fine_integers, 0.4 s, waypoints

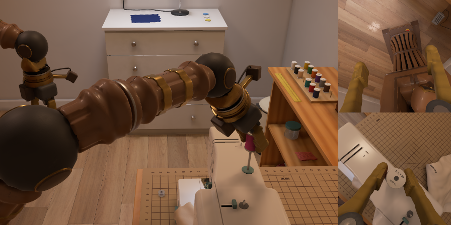R 552 -453 367, 56 -12 -82, -21 -98 0, 26. L 357 35 281, 0 0 -100, 0 -100 0, 100. Camera 8 -739 777, 62 60 -51, 69 -72 0
55182,-45254,36740,29231,-3099,9249,2598,35715,3524,28130,-31382,-25,-6,10000

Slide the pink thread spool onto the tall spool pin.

55192,-45264,35594,29229,-3107,9229,1711,35723,3533,28126,-31390,-26,-17,10000
